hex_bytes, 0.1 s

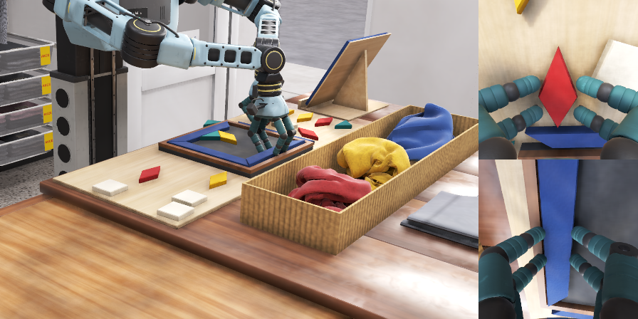R 111 552 1637, 11 99 -8, -81 14 57, 27, tips 19 -22 131, 19 22 131, -19 21 131, -19 -22 131. L 97 585 1946, 0 100 0, 79 0 -62, 32, tips 19 24 109, 19 -24 109, -19 -24 109, -19 25 109. Base. Camera 594, 2 34 94, 100 -5 0

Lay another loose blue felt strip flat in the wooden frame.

800800800800800800E208007C080D80086682680086682680079A826800800800800800800CC8800800800800800800800800800800800800800800800
